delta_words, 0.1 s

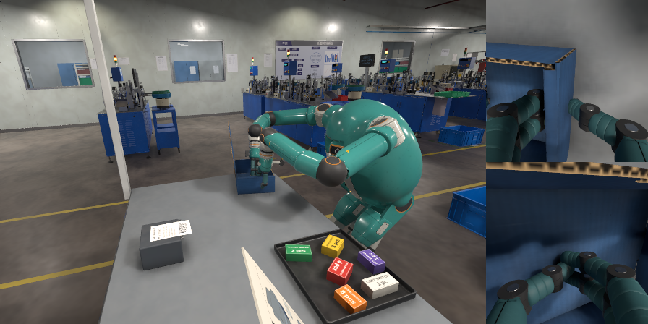R 38 487 1158, -6 91 -40, 9 -40 -91, 0, tips 0 -1 142, 12 2 143, -12 2 145. L 69 464 1016, -10 98 20, 5 20 -98, 3, tips 0 8 142, 12 -12 146, -12 -13 146. Base. Camera 1304, -1 33 94, 100 3 0

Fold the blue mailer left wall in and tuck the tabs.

R right 1 down 10 away 2 tipaway 1t500516489i500485493m500486492 L left 1 up 3 away 1 tipaway 0 close 3t500484491i500513494m500515493 B500500500
